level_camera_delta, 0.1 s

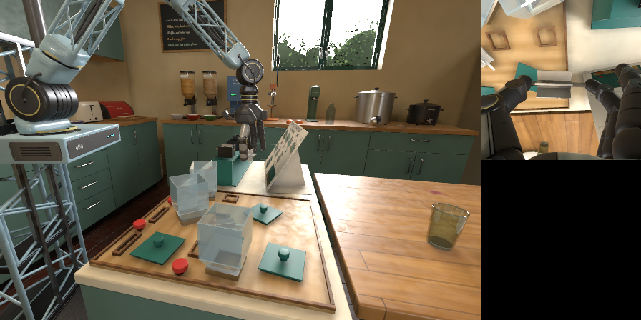R 35 200 793, 2 100 -3, 33 2 94, 88, tips 0 -60 176, 30 94 177, 0 51 178, -30 106 172. Base. Camera 394, 0 28 96, 100 -1 0

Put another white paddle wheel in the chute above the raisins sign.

R493489533500481501485t500509500i500500500m500487499r500502499
